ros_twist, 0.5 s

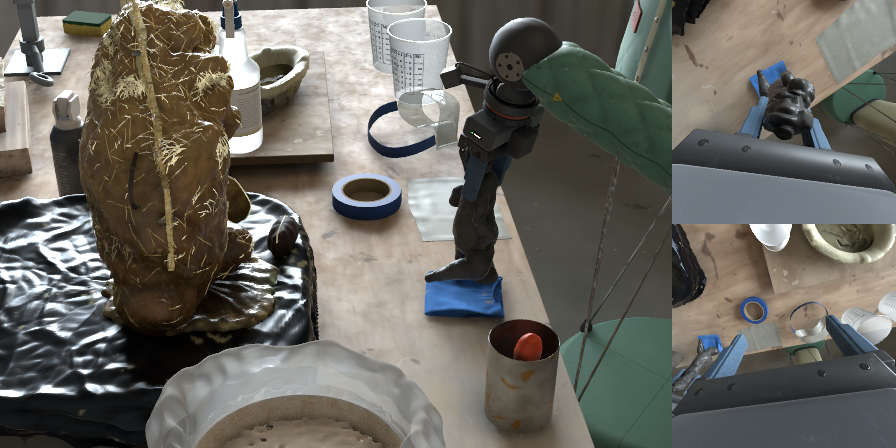R 703 81 351, 0 0 -100, 0 -100 0, 110. L 512 497 185, 17 -20 -97, -74 -68 1, 44. Camera 761 1794 911, -3 -86 -52, -100 5 -1

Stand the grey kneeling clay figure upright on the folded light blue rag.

right_twist: {linear: {x: 0.001, y: 0.000, z: 0.000}, angular: {x: 0.00, y: 0.00, z: 0.00}}
right_gripper: {position: 0.110}
left_twist: {linear: {x: -0.011, y: 0.001, z: -0.006}, angular: {x: 0.00, y: 0.00, z: -1.02}}
left_gripper: {position: 0.034}
